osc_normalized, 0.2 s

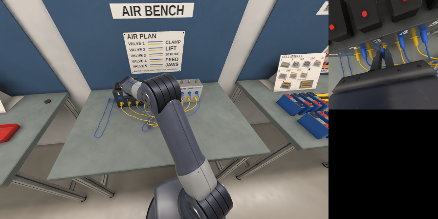R 668 274 110, 50 0 -87, 0 -100 -1, 13. Base. Camera 21 145 657, 69 -8 -72, -11 -99 0

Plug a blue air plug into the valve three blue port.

[0.039, 0.000, 0.001, 0.000, 0.000, 0.000, 1.00, 0.000, 0.000, 0.000]
